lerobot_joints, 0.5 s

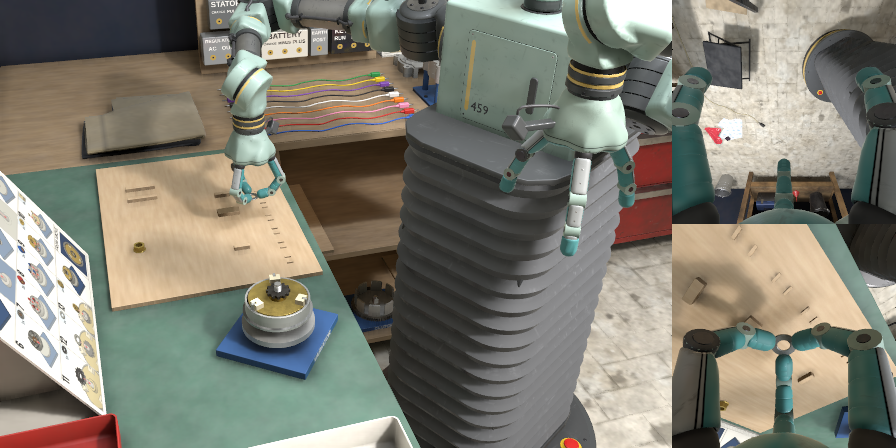R joints 74 82 -90 128 -130 94 121, 328 -394 834, 0 0 -100, 21 98 0, 19, tips 0 -18 132, 15 8 132, -15 9 132. L joints 128 53 -99 110 -106 127 -76, 400 271 1134, 0 0 -100, 0 -100 0, 142, tips 0 82 147, 71 -41 147, -71 -41 147. Torso joints 329. Base. Camera 1159 588 1601, -62 -57 -54, -68 73 2
{"right_j1.pos": 74.0, "right_j2.pos": 81.8, "right_j3.pos": -90.0, "right_j4.pos": 128.2, "right_j5.pos": -130.2, "right_j6.pos": 94.2, "right_j7.pos": 121.1, "right_grip.pos": 13, "right_thumb_x.pos": 0.0, "right_thumb_y.pos": -18.0, "right_thumb_z.pos": 132.2, "right_index_x.pos": 15.1, "right_index_y.pos": 8.3, "right_index_z.pos": 132.3, "right_middle_x.pos": -15.0, "right_middle_y.pos": 8.6, "right_middle_z.pos": 132.2, "left_j1.pos": 127.9, "left_j2.pos": 52.7, "left_j3.pos": -99.0, "left_j4.pos": 110.5, "left_j5.pos": -106.4, "left_j6.pos": 127.4, "left_j7.pos": -76.3, "left_grip.pos": 100, "left_thumb_x.pos": 0.0, "left_thumb_y.pos": 82.0, "left_thumb_z.pos": 146.6, "left_index_x.pos": 71.1, "left_index_y.pos": -41.1, "left_index_z.pos": 146.5, "left_middle_x.pos": -71.1, "left_middle_y.pos": -41.1, "left_middle_z.pos": 146.5, "t1.pos": 328.7, "forward.pos": 0.0, "left.pos": 0.0, "turn_left.pos": 0.0}

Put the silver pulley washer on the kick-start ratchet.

{"right_j1.pos": 85.1, "right_j2.pos": 56.4, "right_j3.pos": -86.5, "right_j4.pos": 121.2, "right_j5.pos": -128.6, "right_j6.pos": 110.3, "right_j7.pos": 126.8, "right_grip.pos": 3, "right_thumb_x.pos": 0.0, "right_thumb_y.pos": -14.8, "right_thumb_z.pos": 130.2, "right_index_x.pos": 10.1, "right_index_y.pos": 5.4, "right_index_z.pos": 129.2, "right_middle_x.pos": -9.9, "right_middle_y.pos": 5.7, "right_middle_z.pos": 129.2, "left_j1.pos": 127.9, "left_j2.pos": 52.7, "left_j3.pos": -99.0, "left_j4.pos": 110.6, "left_j5.pos": -106.4, "left_j6.pos": 127.5, "left_j7.pos": -76.2, "left_grip.pos": 100, "left_thumb_x.pos": 0.0, "left_thumb_y.pos": 82.0, "left_thumb_z.pos": 146.6, "left_index_x.pos": 71.1, "left_index_y.pos": -41.1, "left_index_z.pos": 146.5, "left_middle_x.pos": -71.1, "left_middle_y.pos": -41.1, "left_middle_z.pos": 146.5, "t1.pos": 328.3, "forward.pos": 0.0, "left.pos": 0.0, "turn_left.pos": 0.0}
